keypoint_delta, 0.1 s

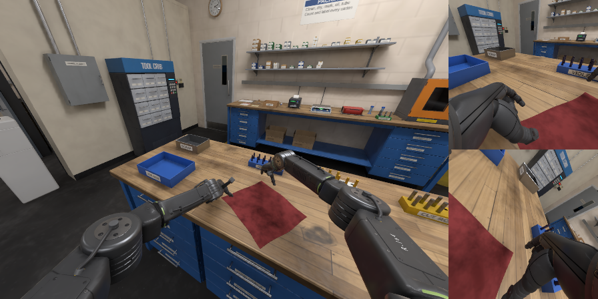R 230 502 635, 15 99 7, -43 0 90, 61, tips 13 -11 103, 13 89 104, 5 37 63, -9 34 56, -18 33 50. L 20 505 542, 57 78 27, 43 0 -90, 30, tips 13 -10 105, 13 -68 105, 5 -37 63, -8 -34 56, -18 -33 50. Camera 1432, 0 46 89, 100 0 0

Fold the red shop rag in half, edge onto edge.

R496504501497501509502501491t500507501i500493501m500500500r500500500l500500500 L500504498502500497497500504t500500500i500500500m501500500r500500500l501500500
